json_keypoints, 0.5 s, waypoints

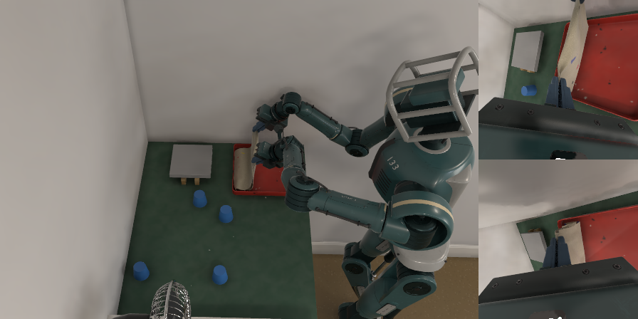R 557 -315 961, 58 -8 -81, -81 -14 -57, 2. L 531 -159 962, 59 -28 -76, -81 -14 -57, 3. Base. Camera 357 1110 2421, 12 -65 -75, -98 -19 1
{"right": {"points": [487.1, -305.8, 1058.0, 566.0, -313.4, 967.2, 548.1, -316.4, 954.5]}, "left": {"points": [461.2, -125.3, 1053.5, 522.2, -160.7, 955.7, 540.7, -157.5, 968.8]}, "base": [0.0, 0.0, 0.000]}

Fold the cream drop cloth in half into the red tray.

{"right": {"points": [457.7, -311.4, 1029.2, 535.6, -319.3, 937.7, 519.4, -321.9, 926.3]}, "left": {"points": [431.7, -130.3, 1026.4, 493.6, -165.4, 929.3, 510.1, -162.6, 940.9]}, "base": [-0.1, 0.1, 0.000]}
